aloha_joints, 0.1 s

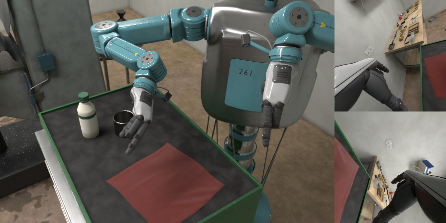R joints 77 72 -73 128 22 -62 35, 538 -329 165, 54 -42 -73, 82 46 35, 72, tips 15 -12 123, 16 105 124, 6 44 74. L joints 110 11 -78 90 68 -97 75, 511 -4 263, 0 0 -100, -100 0 0, 72, tips 15 12 123, 16 -105 124, 6 -44 74. Torso joints 359. Camera 1059 -100 687, -78 -18 -61, -23 97 0
[1.919, 0.196, -1.364, 1.563, 1.190, -1.687, 1.306, 0.75, 0.015, 0.012, 0.123, 0.016, -0.105, 0.124, 0.006, -0.044, 0.074, 1.341, 1.258, -1.281, 2.235, 0.382, -1.086, 0.609, 0.75, 0.015, -0.012, 0.123, 0.016, 0.105, 0.124, 0.006, 0.044, 0.074, 0.359]

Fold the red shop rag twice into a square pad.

[1.917, 0.197, -1.365, 1.564, 1.189, -1.686, 1.306, 0.75, 0.015, 0.012, 0.123, 0.016, -0.106, 0.124, 0.006, -0.044, 0.074, 1.396, 1.221, -1.314, 2.227, 0.529, -1.247, 0.876, 0.75, 0.015, -0.012, 0.123, 0.016, 0.106, 0.124, 0.006, 0.044, 0.074, 0.360]
